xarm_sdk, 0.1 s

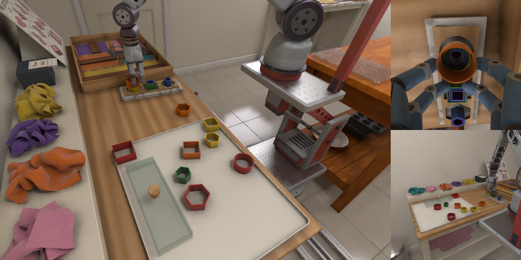R 735 -304 910, 0 0 -100, -11 -99 0, 48, tips 18 -31 147, 18 33 146, -18 17 143, -18 -18 144. Base. Camera 914 527 1359, -37 -65 -67, -88 47 4
arm.set_servo_cartesian([734.5, -304.5, 909.9, -179.8, 0.1, -6.5])
arm.set_gripper_position(324)
arm.move_thumb(18.4, -30.7, 146.8)
arm.move_index(18.4, 33.4, 146.5)
arm.move_middle(-18.4, 16.8, 143.3)
arm.move_ring(-18.4, -17.5, 143.9)
base.move(0.0, 0.0, 0.0)

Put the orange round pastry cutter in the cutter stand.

arm.set_servo_cartesian([734.5, -304.5, 903.9, -179.7, 0.1, -6.5])
arm.set_gripper_position(226)
arm.move_thumb(18.4, -19.7, 144.5)
arm.move_index(18.4, 17.2, 143.4)
arm.move_middle(-18.4, 16.0, 144.0)
arm.move_ring(-18.4, -17.2, 144.0)
base.move(0.0, -0.1, 0.0)
